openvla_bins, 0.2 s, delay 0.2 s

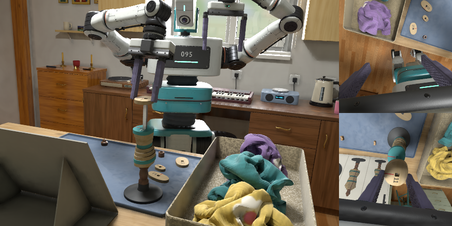R -74 -47 930, -16 99 -4, 93 13 -35, 55. L 204 -251 1229, -4 97 25, -100 -2 -8, 128. Base. Camera 514, 4 -97 -25

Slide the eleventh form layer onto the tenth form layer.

129 131 129 128 128 128 90 128 128 128 128 128 128 255 128 128 128
